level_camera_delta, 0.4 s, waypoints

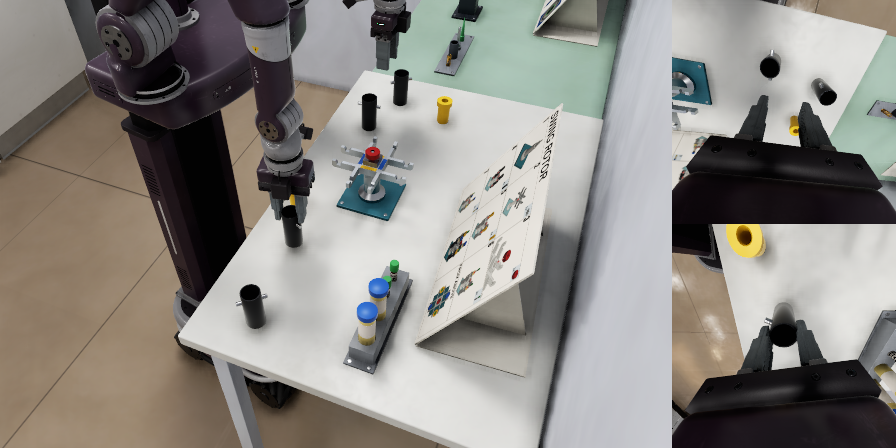R -111 823 811, 0 100 0, 98 0 -20, 35. L 96 738 1218, 0 100 0, 40 0 92, 44. Base. Camera 920, -2 73 69, 100 3 0

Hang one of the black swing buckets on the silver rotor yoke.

R530421516500489500494 L499500500 B500500500
